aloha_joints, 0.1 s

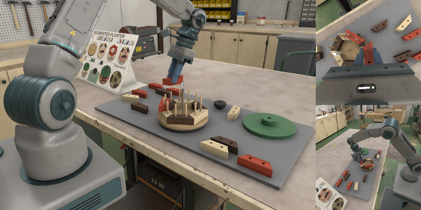R joints -26 38 -28 88 24 81 8, 534 95 147, -38 11 -92, 28 96 0, 27. Torso joints 598. Base. Camera -54 -531 426, 58 70 -41, 76 -65 -4
[-0.453, 0.668, -0.488, 1.543, 0.410, 1.419, 0.134, 0.24, 0.598, 0.000, 0.000, 0.000]

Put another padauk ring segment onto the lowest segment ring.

[-0.452, 0.625, -0.529, 1.629, 0.425, 1.388, 0.136, 0.16, 0.598, 0.000, 0.000, 0.000]
